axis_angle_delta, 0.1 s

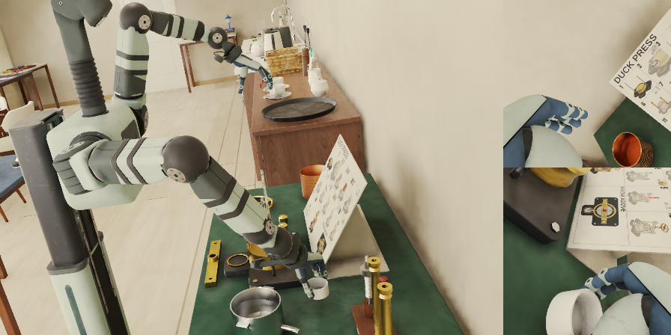R 557 -211 52, 22 -13 -97, 50 87 0, 48, tips 13 9 104, 20 69 105, 5 70 105, -8 34 48. L 461 356 447, 0 0 -100, -100 0 0, 81, tips 13 10 103, 18 -89 104, 3 -89 105, -11 -90 102. Base. Camera 520 -1229 759, -7 94 -34, 99 1 -15

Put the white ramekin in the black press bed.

right position: 0.0 -0.1 3.7; rotation: 0.08 -0.99 -0.09 0.1; gripper: 3.3; thumb: 0.1 1.7 -0.2; index: -0.1 -1.0 -0.1; middle: 0.0 -0.9 -0.2; ring: 0.0 0.0 0.0
left position: 0.0 0.0 0.0; rotation: -0.98 0.17 0.06 0.1
base: 0.0 0.0 0.0
